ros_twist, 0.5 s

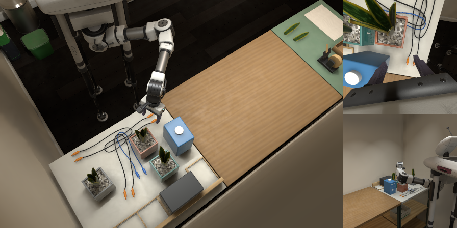R 715 148 193, 14 -15 -98, -77 -64 -1, 72. Base. Camera 1273 22 1465, -39 16 -91, 31 95 4

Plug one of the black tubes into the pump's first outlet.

twist: {linear: {x: 0.150, y: 0.194, z: 0.076}, angular: {x: 0.02, y: 0.05, z: -0.57}}
gripper: {position: 0.072}
cmd_vel: {linear: {x: 0.000, y: 0.000}, angular: {z: 0.000}}
